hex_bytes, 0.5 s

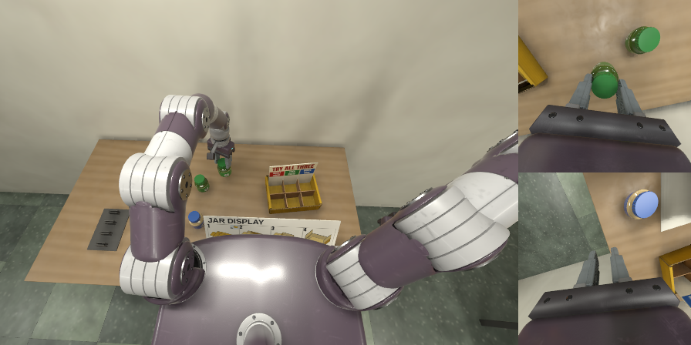R 418 749 186, 0 100 0, -98 0 18, 24. L -152 763 496, -7 99 -11, -89 -1 45, 45. Base. Camera 909, 0 86 51, 100 0 0

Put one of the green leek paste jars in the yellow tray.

800800800800800800BD78DB62575C767801C4B955800800800
